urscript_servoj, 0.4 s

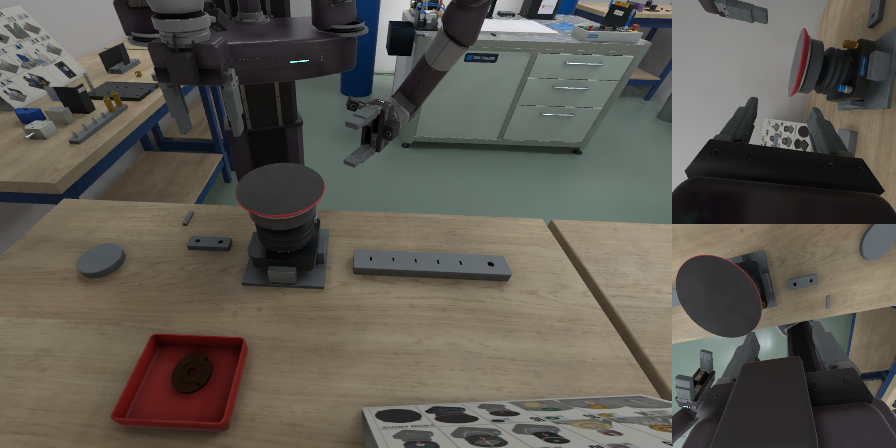R joints -14 -3 40 113 1 29 33, 334 -118 269, 0 1 -100, -35 -94 -1, 77. L joints 41 57 50 101 -92 -89 62, 334 132 200, 62 -78 0, 0 0 -100, 70. Torso joints 875. Base. Camera 851 -71 499, -69 23 -68, 30 95 2
servoj([-0.2449, -0.0471, 0.7053, 1.9711, 0.0156, 0.5060, 0.5844]) # right
rq_move(47) # right
servoj([0.7159, 0.9935, 0.8703, 1.7654, -1.6135, -1.5515, 1.0832]) # left
rq_move(64) # left
set_torso([0.875])
set_base([0.000, 0.000, 0.0000])

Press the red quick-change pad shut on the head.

servoj([-0.0820, -0.1821, 0.7404, 2.1494, -0.0010, 0.4351, 0.4362]) # right
rq_move(30) # right
servoj([0.8836, 0.9659, 0.8443, 1.7776, -1.6992, -1.5126, 1.1302]) # left
rq_move(35) # left
set_torso([0.879])
set_base([0.000, 0.000, 0.0001])
